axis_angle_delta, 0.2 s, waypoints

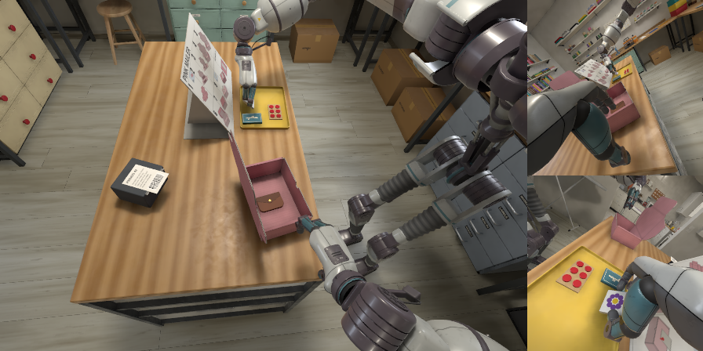R 538 -538 861, 1 2 -100, 25 97 3, 29, tips 24 24 136, 24 92 136, 9 56 79. L 556 146 949, 1 -26 -97, -4 96 -26, 95, tips 21 0 153, 30 -116 155, 6 -116 154. Base. Camera 774 295 1574, -21 -52 -83, -96 29 6

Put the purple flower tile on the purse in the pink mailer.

right position: -0.1 1.1 0.9; rotation: 0.06 0.07 1.00 0.3; gripper: 1.4; thumb: 0.0 0.4 -0.1; index: 0.0 -0.2 -0.1; middle: 0.0 0.0 0.0
left position: 0.0 0.0 0.0; gripper: 9.5; thumb: 0.0 0.0 0.0; middle: 0.0 0.0 0.0
